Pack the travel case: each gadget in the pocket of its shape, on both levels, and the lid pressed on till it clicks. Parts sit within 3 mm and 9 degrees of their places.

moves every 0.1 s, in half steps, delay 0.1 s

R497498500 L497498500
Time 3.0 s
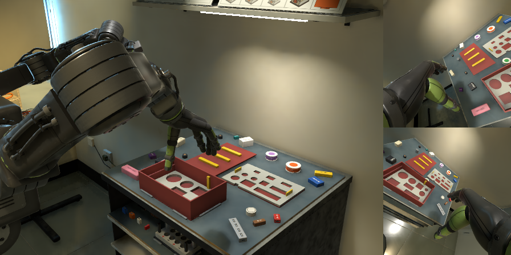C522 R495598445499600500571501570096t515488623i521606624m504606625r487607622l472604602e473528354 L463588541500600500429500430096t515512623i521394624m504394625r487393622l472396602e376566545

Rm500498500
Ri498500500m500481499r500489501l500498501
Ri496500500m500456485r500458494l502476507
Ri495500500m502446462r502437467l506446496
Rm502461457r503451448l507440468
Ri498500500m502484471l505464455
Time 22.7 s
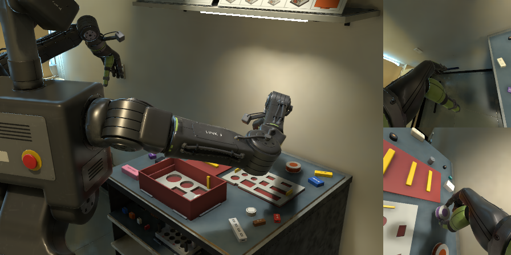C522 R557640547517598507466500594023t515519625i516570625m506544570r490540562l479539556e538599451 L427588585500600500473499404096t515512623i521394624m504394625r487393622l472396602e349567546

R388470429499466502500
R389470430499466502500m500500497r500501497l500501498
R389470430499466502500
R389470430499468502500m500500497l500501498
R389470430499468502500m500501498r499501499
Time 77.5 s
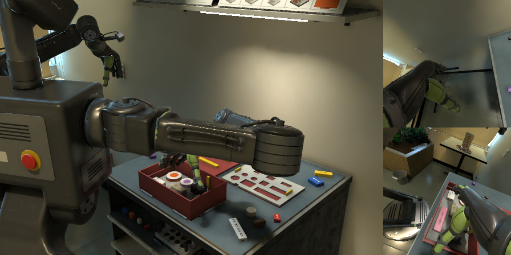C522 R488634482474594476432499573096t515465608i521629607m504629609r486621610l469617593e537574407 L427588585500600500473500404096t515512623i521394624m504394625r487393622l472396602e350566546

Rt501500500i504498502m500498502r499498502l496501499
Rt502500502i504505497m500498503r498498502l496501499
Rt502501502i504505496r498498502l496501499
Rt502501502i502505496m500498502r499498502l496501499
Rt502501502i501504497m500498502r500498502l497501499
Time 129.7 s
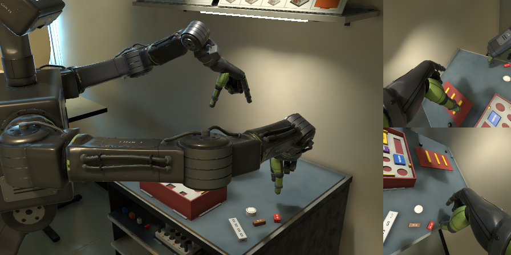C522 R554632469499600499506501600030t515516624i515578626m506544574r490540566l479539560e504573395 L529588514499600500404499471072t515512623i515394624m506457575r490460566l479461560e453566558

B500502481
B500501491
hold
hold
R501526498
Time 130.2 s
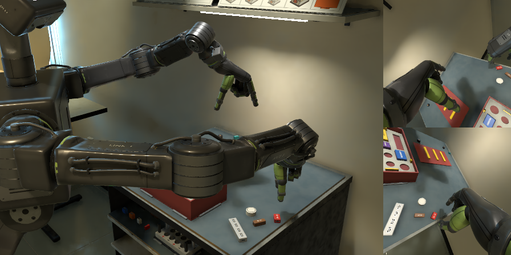C522 R554632463499600499511501599030t515516624i515578626m506544574r490540566l479539560e500573389 L532588508500600500403500476072t515512623i515394624m506457575r490460566l479461560e459566556

R502556497501500498500
R500572497
R500564500
R498540499
R497514500
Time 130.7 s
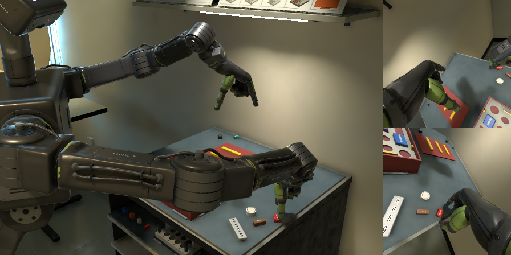C522 R555647463499600500510501599030t515516624i515578626m506544574r490540566l479539560e500581391 L532588508499600500403500476072t515512623i515394624m506457575r490460566l479461560e459566556

hold
hold
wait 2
R497496498
hold
hold
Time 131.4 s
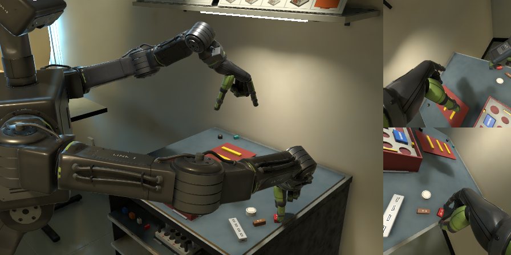C522 R555647462499600500510500599030t515516624i515578626m506544574r490540566l479539560e499582391 L532588508500600500403500476072t515512623i515394624m506457575r490460566l479461560e459566556

hold
R496504505t500503500i500496500
R495512509501498498500t500508499i500492499m500500499r500500499l500500499
R495520506t500503500i500497500m499500500r499500500l501500500
R496522502t501507499i501493499m500500499r500500499l500500499e500510510
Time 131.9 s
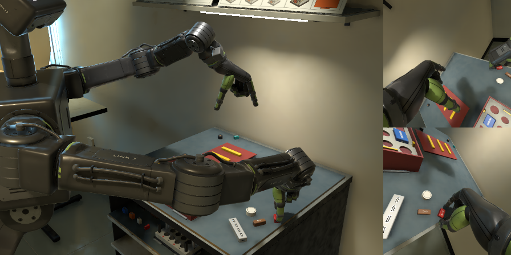C522 R555649463500600500510500600022t515521624i515572625m506543573r490540565l479539559e499583392 L532588508500600500403500476072t515512623i515394624m506457575r490460566l479461560e459566556

R497512500t500501500i500498500m500500501r500500501l500500501
R498502499i500501500
hold
hold
Rt500504500i500495500
R497498500500502500500
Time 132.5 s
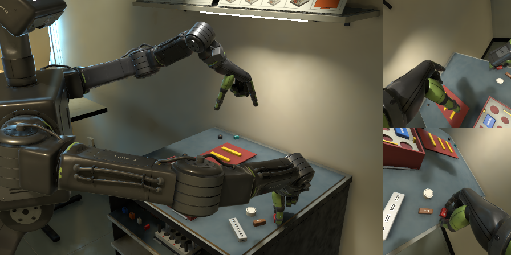C522 R555652463500600500510500600020t515522624i515572625m506543574r490540566l479539560e499584393 L532588508500600500403500476072t515512623i515394624m506457575r490460566l479461560e459566556

Ri500495500
Rt500503501i500495500
Ri500495500
Rt500504500i500494500
Rt500504499i500496499l500500499
R498494499t500509497i501492497m500500498r500501498l500500498
R494472501500498500500t501513496i502487495m500500497r500500497l501500497
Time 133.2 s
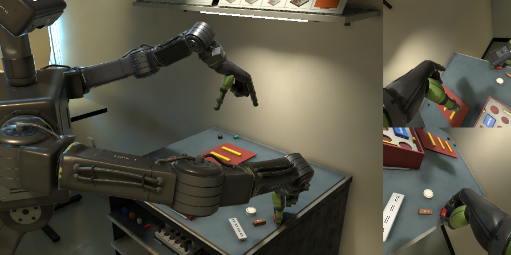C522 R555652464500600500510500599012t515527625i515565626m506543574r490540566l479539560e499584393 L532588508500600500403500476072t515512623i515394624m506457575r490460566l479461560e459566556

R488444503500496500500m500500497r500500497
R464422513500488500500t501513497m500500497r500500497l501501497
R436416523500480500500m500500497r500500497e499450476
R410434533498472499500m500500497r500500497l500500498e499456482
R393462538500466500500m500500497r500500497l500500498e500474490
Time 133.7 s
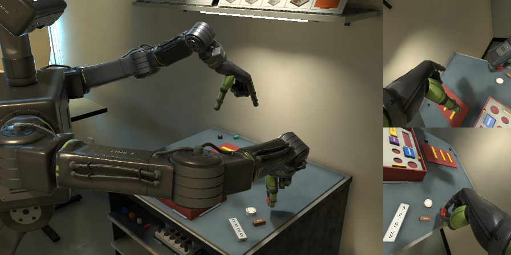C522 R548638466500600500502500600011t515528624i515564625m506544570r490540562l479540555e499576388 L532588508499600500403500476072t515512623i515394624m506457575r490460566l479461560e459566556

R384484544499462502500
R384492544499460502500m500500497r500501497l500501498
R380496545499460502500
R381496544500460500500m500500497l500501498e503496525
R383496542502462501500m500501498r499501499e505494532
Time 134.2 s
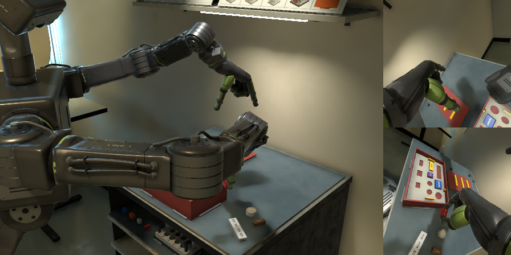C522 R518632477501600499468501595011t515528624i515564625m507544565r490541557l479541552e499572387 L532588508499600500403499476072t515512623i515394624m506457575r490460566l479461560e459566556

R381498544502462501500e506500541
R387506543500462500500e506508551
R394516541499464502500m500500499r500502499e505512555
R419532528499474502500e502518545
R452534516500484500500
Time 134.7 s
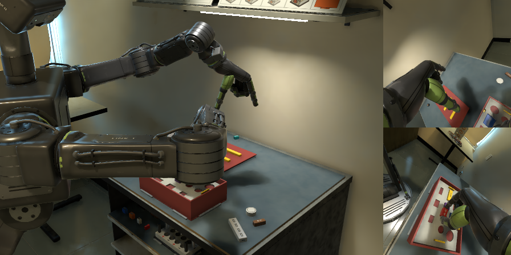C522 R488634489501600500437501578011t515528624i515564625m507545563r490542556l478541551e501572399 L532588508499600500403499476072t515512623i515394624m506457575r490460566l479461560e459566556

R476524504
R492508501502498501500
hold
hold
hold
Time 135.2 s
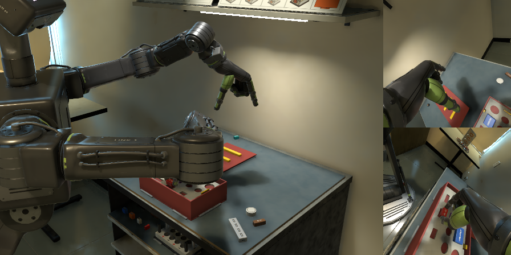C522 R481639491500600500431500573011t515528624i515564625m507545563r490543556l478541551e501575403 L532588508500600500403500476072t515512623i515394624m506457575r490460566l479461560e459566556

hold
R497498498500500497500
R497500498498502496500
R497504498
R497506498
hold
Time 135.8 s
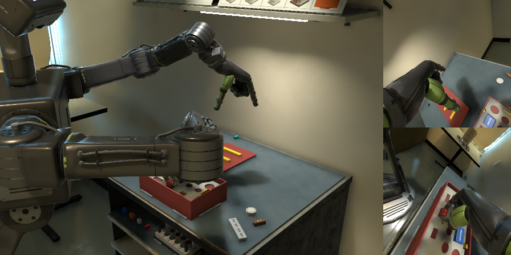C522 R481640491502600499432502573011t515528624i515564625m507545563r490543556l478541551e501574403 L532588508500600500403500476072t515512623i515394624m506457575r490460566l479461560e459566556

R498500499
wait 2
R498498499
hold
Rt501510497i501491498
Rt500504499i500497499
R500498497t500499500i500501500
Rt500497500i500503500
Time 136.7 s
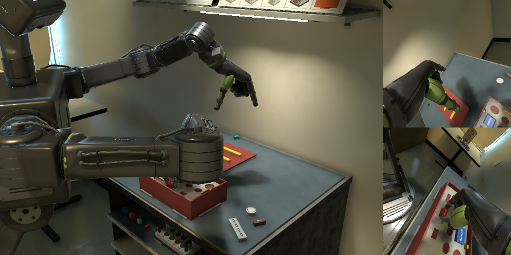C522 R481641491502600499432502573012t515528624i515564625m507545563r490543556l478541551e501575403 L532588508500600500403500476072t515512623i515394624m506457575r490460566l479461560e459566556

Rt500495500i500504500
Rt500492500i500508500m500499505r500498503l500500503
Rt500495500i500506500m500498507r500499503l500499503
Rm500499509r500498506l501498506
Ri500501500r500499504
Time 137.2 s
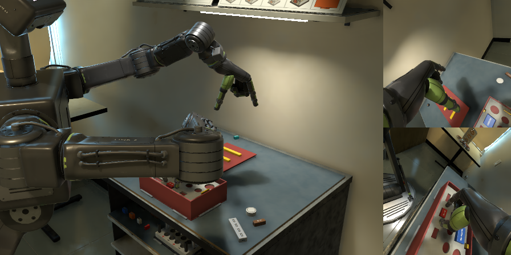C522 R481641491502600499432502573023t515520624i515573625m507543567r490542558l478541553e501575403 L532588508500600500403500476072t515512623i515394624m506457575r490460566l479461560e459566556

Rm500501504l500500503
Rr500500502l500500502
Rr500500502
Rr500500502
Rr500500502l500500501
hold
Rr500499501 L498500496500502500500
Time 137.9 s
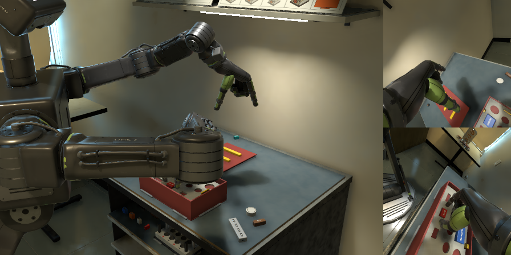C522 R481641491502600499432502573024t515520624i515574625m507544574r490541565l478539559e501575403 L532588508500600500403500476072t515512623i515394624m506457575r490460566l479461560e459566556

R498494499 L496512482500514500500
R498488496 L494528462500528500500
R498466486500506500500 L495548442500544500500
R501448470500514500500 L493562428500556500500
R503450431500532500500e491454414 L492566420498562499500
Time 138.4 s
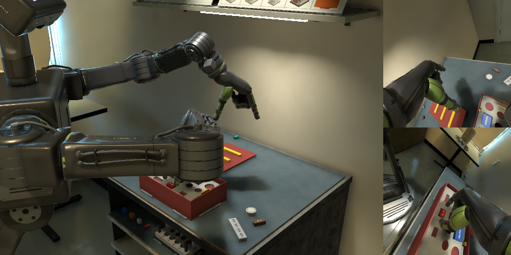C522 R481636489502600499434502576024t515520624i515574625m507544574r490540566l478539560e501573401 L531596499499600500400499501072t515512623i515394624m506457575r490460566l479461560e460571555

R505464390502550501500e476450366 L492568417500564497500
R507482368503560500500e457458344 L490568416500564497500
R505498364502562501500e439474348 L492568417500562500500
R505506364502562501500e421490351 L493570418499564502500
R505508374502560501500e408508361 L492570423498564499500
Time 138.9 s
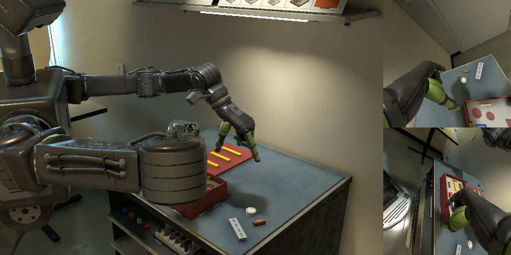C522 R483630459501600500477500597024t515520624i515574625m507544574r490540566l478539560e492562367 L529615477500600501417499556072t515512623i515394624m506457575r490460566l479461560e463583550

R503506393502552501500e409518390 L492568423498564499500
R502504417499540502500 L492572423498564499500
R502502456497522500500 L494576427498560499500
R500500487 L494584434498556499500
L495576455498540499500
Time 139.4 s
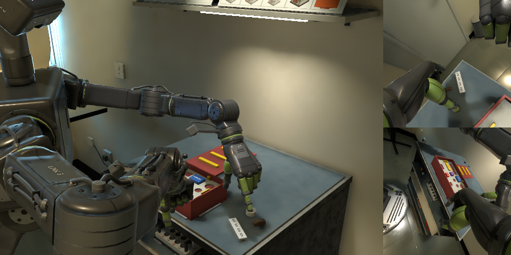C522 R484632437500600501513499599024t515520624i515574625m507544574r490540566l478539560e471565340 L527636456499600500462500592072t515512623i515394624m506457575r490460566l479461560e468594535

L495560473498524499500
R499498502500500500500 L497532490
R497498500 L497508498500504497500
hold
hold
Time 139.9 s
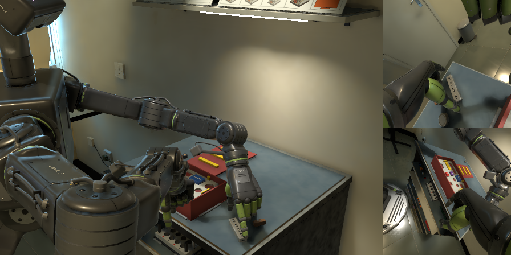C522 R484632437500600501513499599024t515520624i515574625m507544574r490540566l478539560e471565340 L527647451500600500478500597072t515512623i515394624m506457575r490460566l479461560e468600525

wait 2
R498498503 L498496503
L496494502
hold
R499500502
hold
R499498502
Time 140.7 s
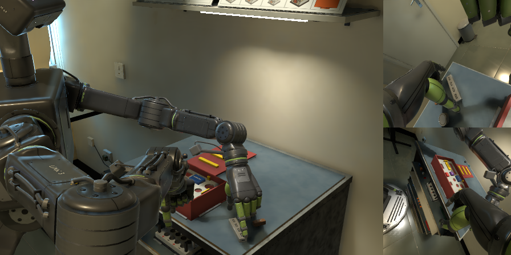C522 R484632437500600501513499599024t515520624i515574625m507544574r490540566l478539560e471565341 L527646451500600500477500597072t515512623i515394624m506457575r490460566l479461560e468600526

L499502502502498501500t500498501i500502501
L502512501503498502500t500493502i500507502m500500498r500499498l500500499
L503520502503498502500t500498501i500502501m500500499r500499500
L502526501t500492502i500506502m500500499r500500499l500500499
L497522500t500501500i500497499m500500501r500500501l500500501
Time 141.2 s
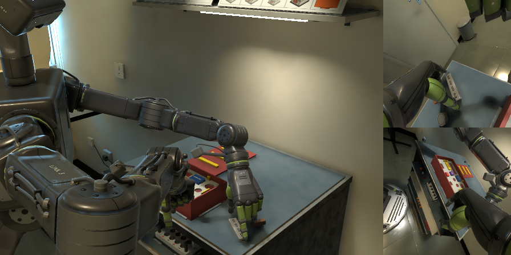C522 R484632437500600501513499599024t515520624i515574625m507544574r490540566l478539560e471565341 L527649451499600501476498597064t515508624i515401626m506457573r490459565l479461559e468601524

Lt500501500l500500501
hold
hold
L499498502t500496500i500501499
L500498500
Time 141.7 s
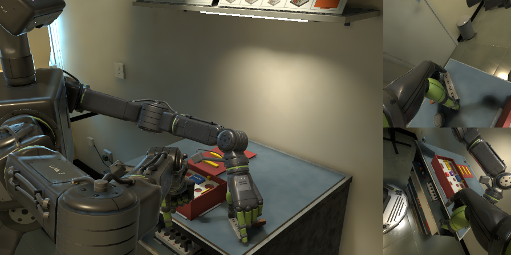C522 R484632437500600501513499599024t515520624i515574625m507544574r490540566l478539560e471565341 L527652451499600502476498597063t515507624i515402626m506457574r490459566l479461560e468602523

Lt500496500
Lt500499501i500495499
Lt500493502i500499500m500500498r500500499l500500499
Lt500488502i500506501m500500497r500500497l501500497
Lt500487501i500510502m500500497
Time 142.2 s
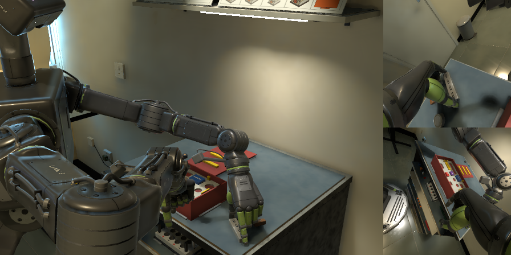C522 R484632437500600501513499599024t515520624i515574625m507544574r490540566l478539560e471565341 L528652451499600502476498597057t515502626i515403626m506457573r490459566l479461559e468602523

L498494503t500490501m500500497r500500497l501500497
L496472505m500500497r500500497
L494446508498498499500m500500497l500500498e508472519
L484420520498494499500m500500497r500500497l500500498
L472408542500490500500m500500497l500500498
